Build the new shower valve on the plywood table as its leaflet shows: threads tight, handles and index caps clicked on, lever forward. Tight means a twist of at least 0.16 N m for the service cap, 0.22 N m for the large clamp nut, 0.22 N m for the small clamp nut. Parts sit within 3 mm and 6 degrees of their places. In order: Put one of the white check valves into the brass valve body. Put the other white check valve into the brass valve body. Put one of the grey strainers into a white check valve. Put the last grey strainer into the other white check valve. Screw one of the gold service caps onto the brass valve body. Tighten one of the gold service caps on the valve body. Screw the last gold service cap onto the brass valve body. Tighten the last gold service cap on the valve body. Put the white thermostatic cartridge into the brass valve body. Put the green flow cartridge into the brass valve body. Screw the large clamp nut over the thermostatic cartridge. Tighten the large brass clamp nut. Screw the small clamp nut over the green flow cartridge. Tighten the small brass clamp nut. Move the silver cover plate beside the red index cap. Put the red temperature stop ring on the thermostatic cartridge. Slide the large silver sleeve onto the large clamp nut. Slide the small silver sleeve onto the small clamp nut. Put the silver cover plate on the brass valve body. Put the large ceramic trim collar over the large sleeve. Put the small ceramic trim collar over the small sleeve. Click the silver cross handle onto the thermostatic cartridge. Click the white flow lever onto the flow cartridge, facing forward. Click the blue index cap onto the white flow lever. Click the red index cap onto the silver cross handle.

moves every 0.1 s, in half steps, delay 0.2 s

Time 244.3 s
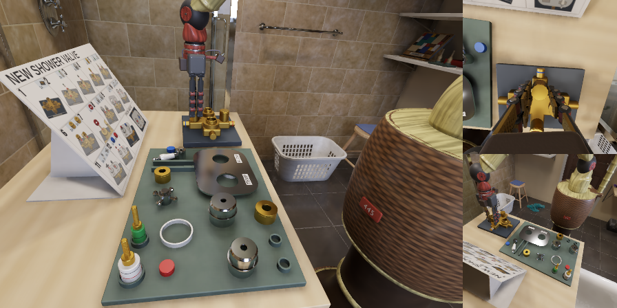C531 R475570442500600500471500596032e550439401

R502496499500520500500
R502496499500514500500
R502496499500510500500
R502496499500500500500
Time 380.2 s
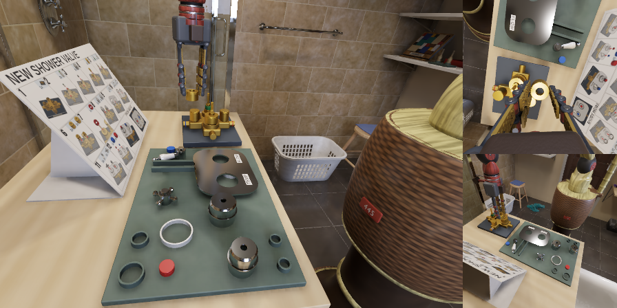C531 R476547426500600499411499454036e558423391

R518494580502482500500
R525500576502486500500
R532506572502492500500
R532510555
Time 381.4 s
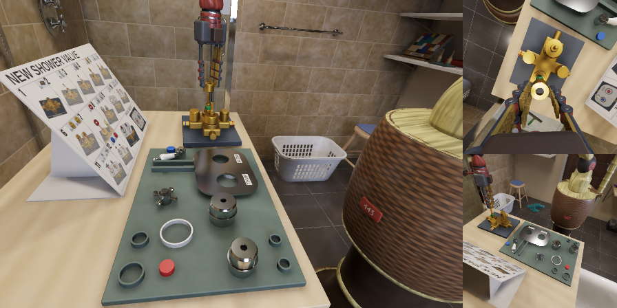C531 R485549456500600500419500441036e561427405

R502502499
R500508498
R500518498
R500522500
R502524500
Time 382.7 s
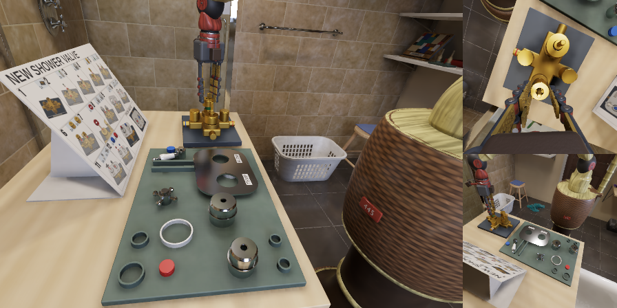C531 R485564456500600500419500441036e557435407

hold
hold
hold
hold
R502496499
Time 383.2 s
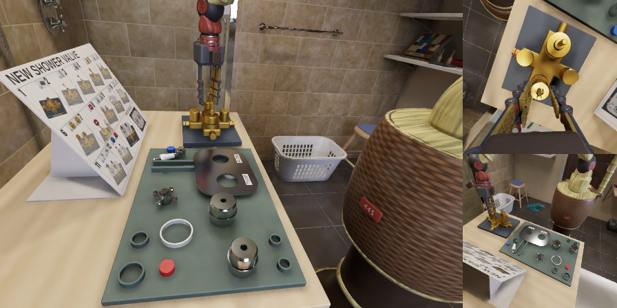C531 R485565456500600500419500441036e557435408

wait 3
R504496499
hold
R504498499
R503500497
R503500497
R502500499
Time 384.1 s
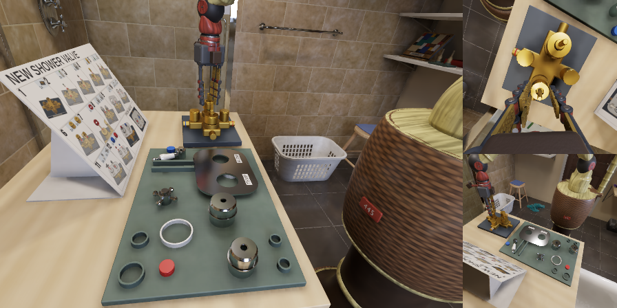C531 R485565456500600500419500441036e557435408

hold
R502498499
R502498499
R502500499
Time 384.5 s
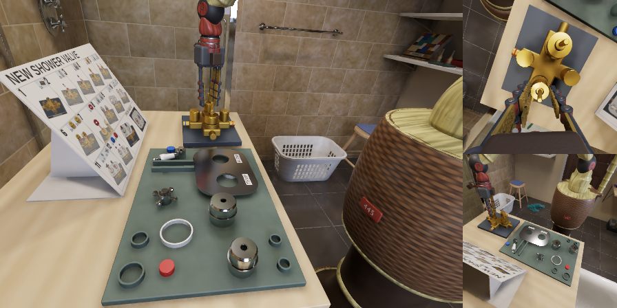C531 R485567456500600500419500441036e556436408

R502500499
R502500499
hold
R503498497
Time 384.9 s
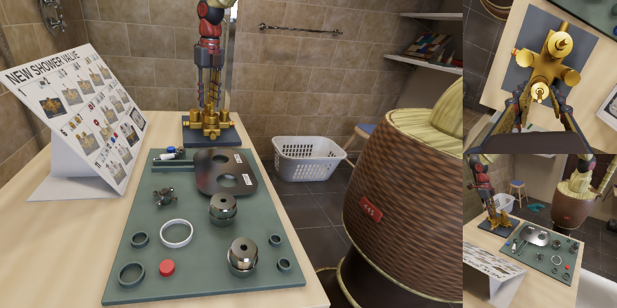C531 R485567456500600500419500441036e556436408

R503500497
R503502497
R503504497
R502496499
hold
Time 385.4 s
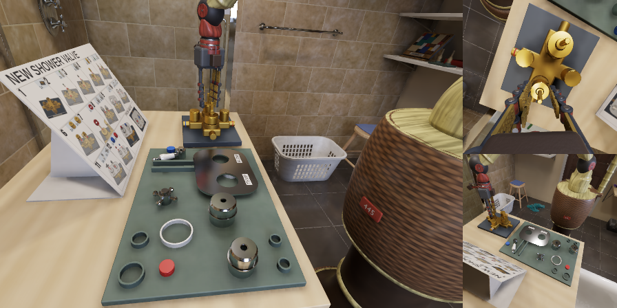C531 R485568456500600500419500441036e556437408

hold
hold
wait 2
R503496497500502500500
R503498497500514500500
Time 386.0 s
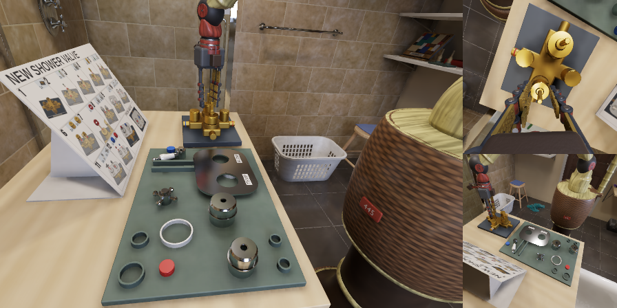C531 R485568456500600500420500441036e556436408

R503498497500528500500
R503498497500548500500
R503500497500564500500
R503500497500572500500
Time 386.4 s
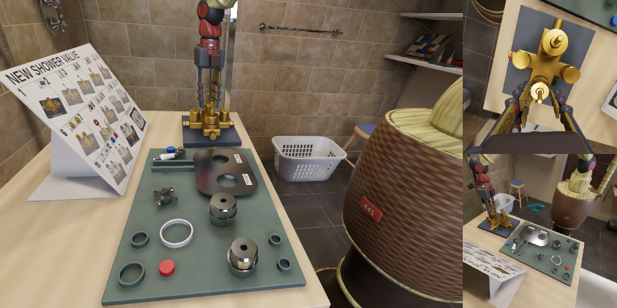C531 R485568456500600500409500459036e556436408

R503500497500574500500
R503500497498576500500
R503500497498576500500
R501500496500576500500
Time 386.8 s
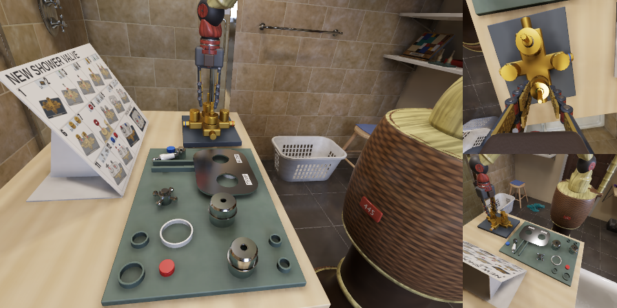C531 R485568456500600500400500505036e556436408

R501500496500576500500
R501500496500574500500
R501500496500574500500
R501500496500576500500
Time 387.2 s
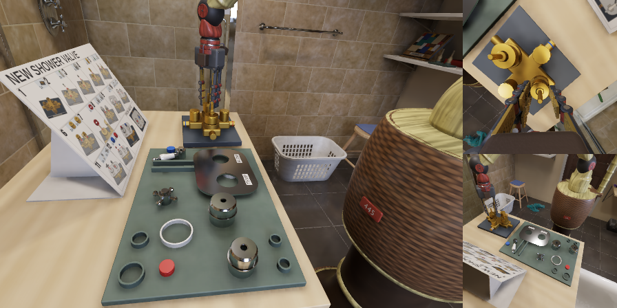C531 R485568456500600500422500563036e556437408

R500500498498576501500
R500500498500574502500
R500500498500574500500
R500498498500576500500
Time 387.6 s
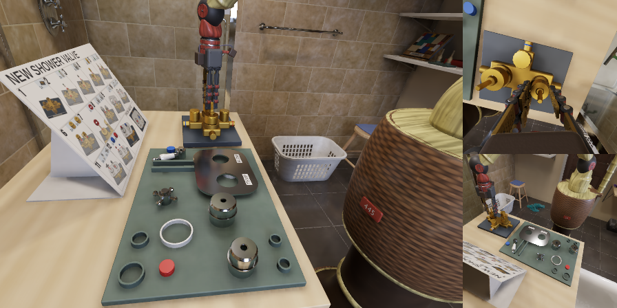C531 R485568456500600500467500594036e556437408

R500498498500576502500
R500498498500576502500
R500498498500576502500
R500498498500574500500
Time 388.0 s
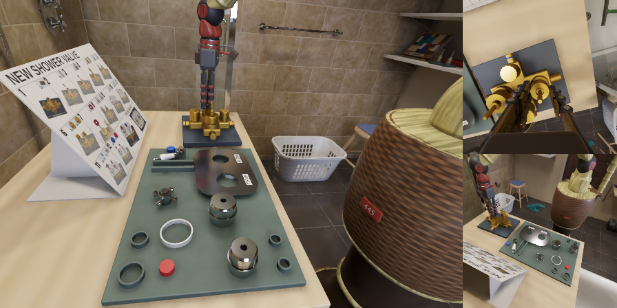C531 R485568456501600500522500597036e556437408

R500498498500574500500
R500498498500576502500
R500498500501576502500
R500500500502574500500
